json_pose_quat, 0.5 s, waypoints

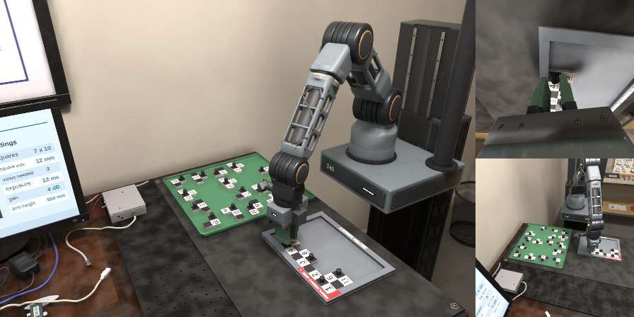R 491 164 826, 1 -1 -100, -96 -28 0, 19. Base. Camera 936 817 1441, -39 -80 -45, -89 46 -4
{"arm": {"position": [0.491, 0.164, 0.826], "rotation": [0.001, 0.799, -0.601, 0.005], "gripper": 0.019}, "base": [0.000, 0.000, 0.000]}

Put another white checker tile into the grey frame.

{"arm": {"position": [0.500, 0.122, 0.852], "rotation": [0.001, 0.792, -0.611, 0.005], "gripper": 0.024}}
